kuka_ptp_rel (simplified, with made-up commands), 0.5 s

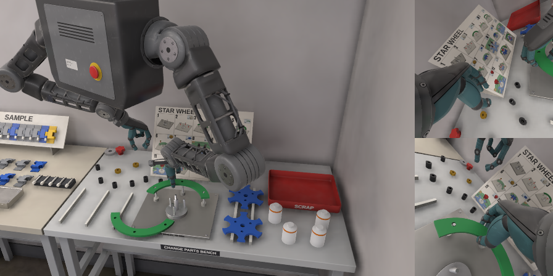R joints -6 40 -70 116 -16 -45 36, 193 -37 63, 3 -3 -100, 67 74 0, 25, tips 15 27 124, 24 66 125, 6 67 125, -10 42 56. L joints -30 53 -41 134 -19 -51 54, 220 159 141, 0 0 -100, -94 34 0, 25, tips 15 -27 124, 24 -67 126, 7 -67 125, -10 -40 66. Torso joints 640. Base. Camera -622 -822 860, 70 53 -48, 60 -80 0

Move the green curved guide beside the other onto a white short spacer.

R: PTP_REL {A1 -0.34, A2 -0.84, A3 0.08, A4 -1.46, A5 -1.42, A6 0.50, A7 0.27}
R: GRIP(9.8)
